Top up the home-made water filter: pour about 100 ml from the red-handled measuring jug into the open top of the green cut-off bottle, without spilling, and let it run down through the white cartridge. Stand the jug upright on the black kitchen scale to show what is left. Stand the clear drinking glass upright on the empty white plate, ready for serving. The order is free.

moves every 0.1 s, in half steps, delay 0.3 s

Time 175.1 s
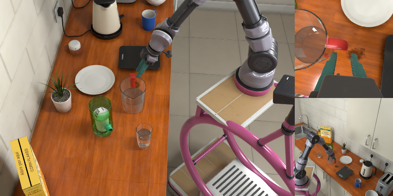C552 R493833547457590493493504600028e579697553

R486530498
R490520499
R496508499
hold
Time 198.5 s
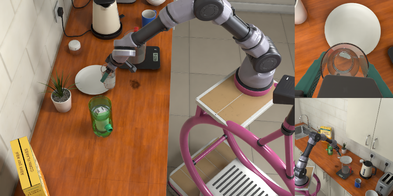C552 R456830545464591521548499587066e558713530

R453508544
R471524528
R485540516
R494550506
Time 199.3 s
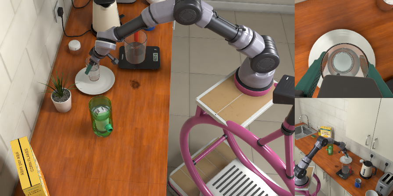C552 R437840562463591521548500588066e543729543

hold
hold
R503498500499500501514
hold
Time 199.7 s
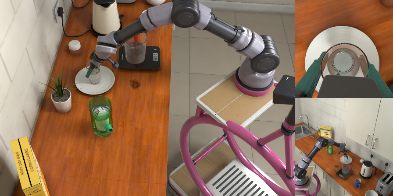C552 R437845562463591521548499588066e541732543

hold
hold
R501498499
hold
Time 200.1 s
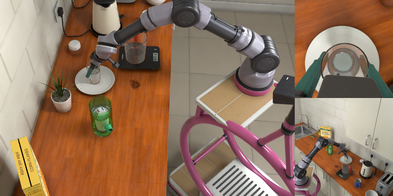C552 R437845562463590521548500588066e541732543

R503494500
R507486498
R511474494
R518456490
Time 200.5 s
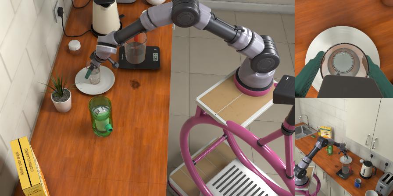C552 R437845562463591520548500588080e541732543

R527440487
R532424484
R535418481
R536414479
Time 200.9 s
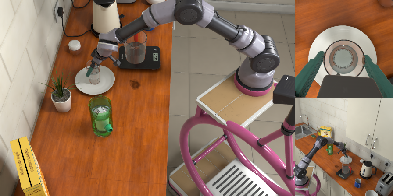C552 R440838561462590520548500588080e544728542

R535420481
R529428484
R524442487
R518460490
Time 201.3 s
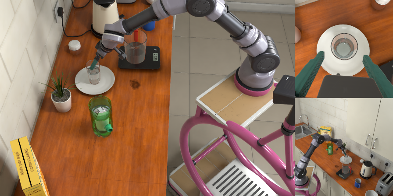C552 R447822557462590520548500588080e553717540

R513476493
R506488497
hold
hold
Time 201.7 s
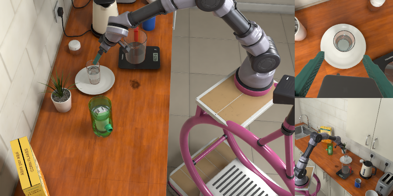C552 R451812555462590520548500588080e561709539

hold
hold
hold
R503496497
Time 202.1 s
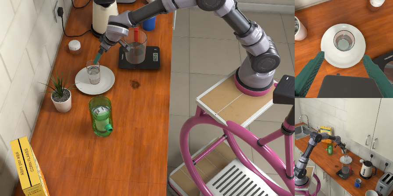C552 R451811555463590520548500588080e562709539

hold
hold
hold
hold
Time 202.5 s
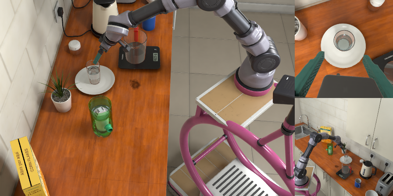C552 R451811554463591520548500588080e562709539

hold
hold
hold
hold
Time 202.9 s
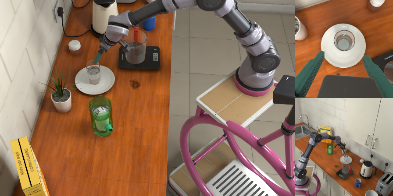C552 R451811554463590520548500588080e562709539

hold
hold
hold
hold
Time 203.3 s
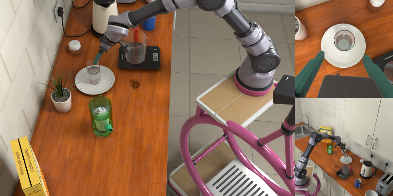C552 R451811554463591520548500588080e562709539

hold
hold
hold
hold
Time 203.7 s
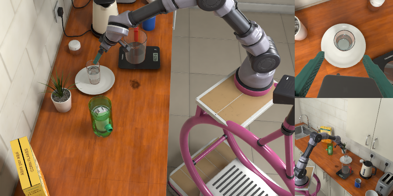C552 R451811554463591520548500588080e562709539

hold
hold
hold
hold
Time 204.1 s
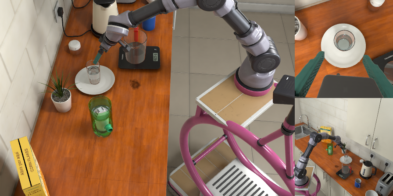C552 R451811554463590520548500588080e562709539

hold
hold
hold
hold
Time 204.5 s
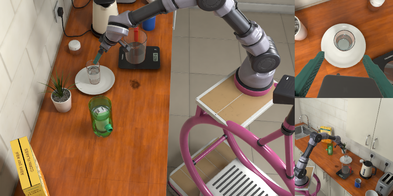C552 R451811554463590520548500588080e562709539

hold
hold
hold
hold
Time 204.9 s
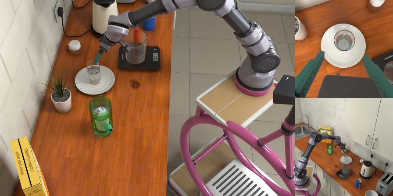C552 R451811554463590520548500588080e562709539

hold
hold
hold
hold
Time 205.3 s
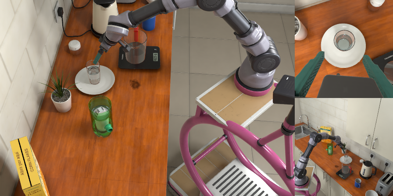C552 R451811554463590520548500588080e562709539

hold
hold
hold
hold
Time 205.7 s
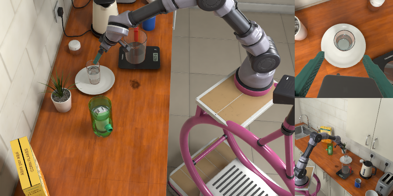C552 R451811554463591520548500588080e562709539

hold
hold
hold
hold
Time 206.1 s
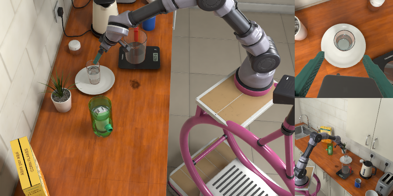C552 R451811554463590520548500588080e562709539

hold
hold
hold
hold
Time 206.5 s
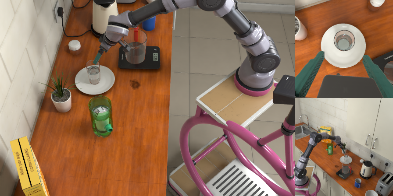C552 R451811554463590520548500588080e562709539

hold
hold
hold
hold
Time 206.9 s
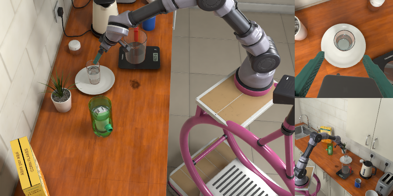C552 R451811554463590520548500588080e562709539

hold
hold
hold
hold
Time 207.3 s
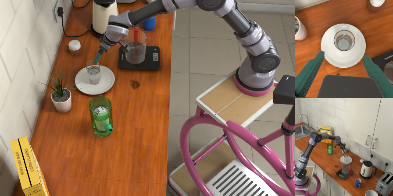C552 R451811554463590520548500588080e562709539

hold
hold
hold
hold
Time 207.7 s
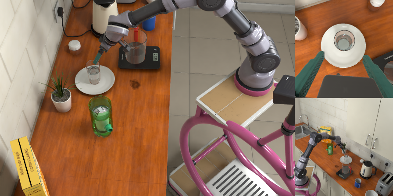C552 R451811554463590520548500588080e562709539

hold
hold
hold
hold
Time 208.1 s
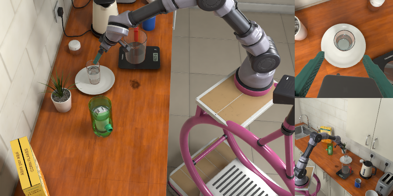C552 R451811554463590520548500588080e562709539

hold
hold
hold
hold
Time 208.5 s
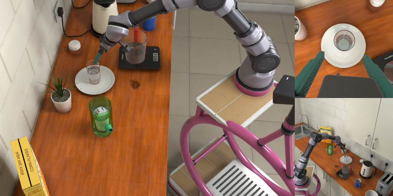C552 R451811554463590520548500588080e562709539

hold
hold
hold
hold
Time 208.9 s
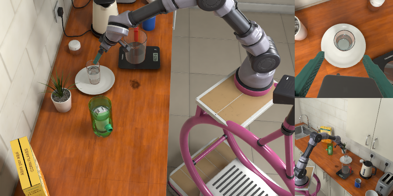C552 R451811554463590520548500588080e562709539

hold
hold
hold
hold
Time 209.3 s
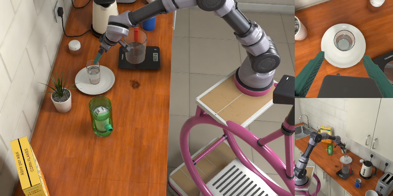C552 R451811554463590520548500588080e562709539

hold
hold
hold
hold
